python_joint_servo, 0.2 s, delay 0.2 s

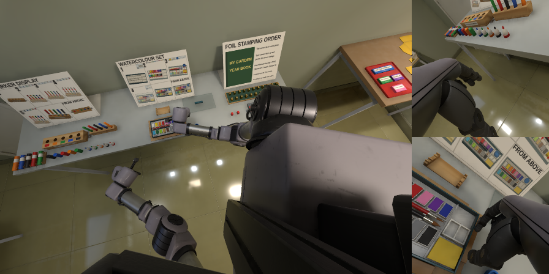R joints -3 10 89 -16 -80 72, 392 -408 54, -10 15 -98, 34 -92 -18, 20, tips 15 22 125, 23 70 126, 5 43 74, -11 40 66, -27 38 59. L joints 35 -17 40 154 40 -160, 624 -23 60, 0 0 -100, -100 0 0, 96, tips 15 12 123, 26 -105 124, 5 -106 125, -16 -106 122, -40 -102 103. Torso joints 653. Base. Camera 170 -51 888, 6 -31 -95, -98 -19 0
right.servo_j([-0.052, 0.179, 1.561, -0.277, -1.388, 1.261])
right.gripper.move(0.020)
right.move_thumb(0.015, 0.022, 0.125)
right.move_index(0.023, 0.070, 0.126)
right.move_middle(0.005, 0.043, 0.074)
right.move_ring(-0.011, 0.040, 0.066)
right.move_little(-0.027, 0.038, 0.059)
left.servo_j([0.603, -0.291, 0.696, 2.683, 0.705, -2.795])
left.gripper.move(0.096)
left.move_thumb(0.015, 0.012, 0.123)
left.move_index(0.026, -0.105, 0.124)
left.move_middle(0.005, -0.106, 0.125)
left.move_ring(-0.016, -0.106, 0.122)
left.move_little(-0.040, -0.102, 0.103)
torso.move(0.653)
base.move(0.000, 0.000, 0.000)

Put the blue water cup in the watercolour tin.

right.servo_j([-0.363, 0.190, 1.747, -0.421, -1.112, 1.244])
right.gripper.move(0.006)
right.move_thumb(0.015, 0.031, 0.125)
right.move_index(0.021, 0.061, 0.126)
right.move_middle(0.005, 0.043, 0.073)
left.servo_j([0.605, -0.292, 0.692, 2.681, 0.703, -2.792])
